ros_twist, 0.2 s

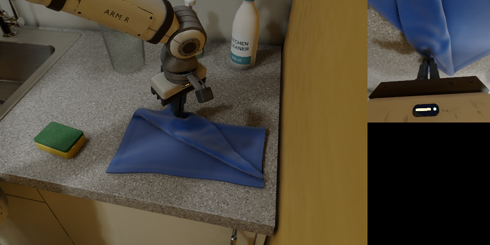R 483 457 953, -15 19 -97, -63 -77 -5, 4. Camera 648 -57 1429, -20 69 -70, 97 24 -5

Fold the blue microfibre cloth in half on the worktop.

twist: {linear: {x: -0.023, y: -0.131, z: 0.098}, angular: {x: 0.18, y: -0.24, z: 0.61}}
gripper: {position: 0.006}
